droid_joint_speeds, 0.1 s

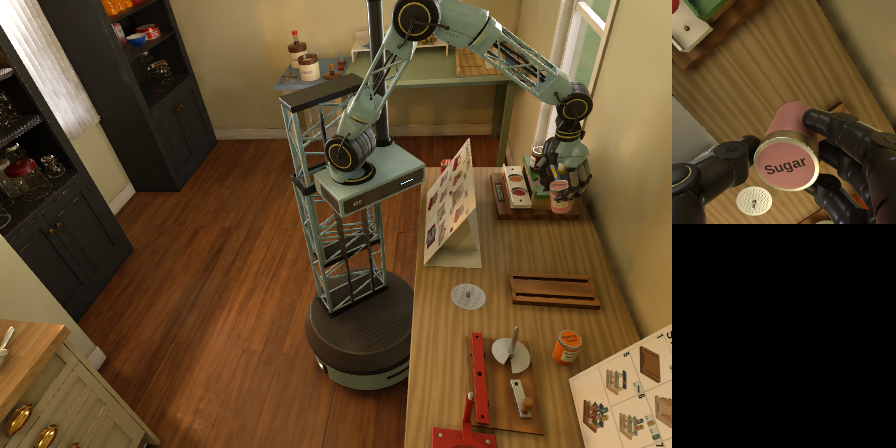R joints -28 25 16 103 -7 49 36, 560 426 278, 4 6 -100, 98 19 5, 49, tips 0 -32 175, 30 25 178, 0 40 178, -30 21 177. Torso joints 581. Base. Camera 1201 -566 1084, -71 29 -64, 47 87 -12

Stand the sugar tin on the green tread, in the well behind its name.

[-0.43, -0.12, -0.15, 0.06, 0.38, 0.01, 1.51, 0.77, 0.000, 0.000, 0.000, 0.000, 0.000, 0.000, 0.000, 0.000, 0.000, 0.000, 0.000, 0.000, 0.000, 0.000, 0.000, 0.00]
